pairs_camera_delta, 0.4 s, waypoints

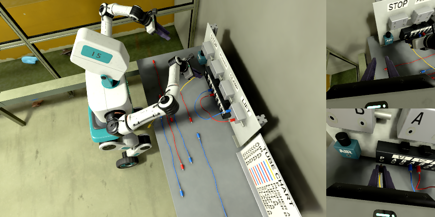R 240 -220 1407, 67 16 73, 26 86 -43, 14. L 29 -465 1356, 69 26 67, 9 89 -44, 34. Base. Camera 2109, -3 -44 -90

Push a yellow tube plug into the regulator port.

R: position x=+4 y=+1 z=+3 rotation rx=-1.8 ry=-6.9 rz=+4.2 grip=-13 | L: position x=+0 y=+0 z=+0 rotation rx=+0.0 ry=+0.0 rz=+0.0 | base forward=+0 left=+0 turn_left=+0.0
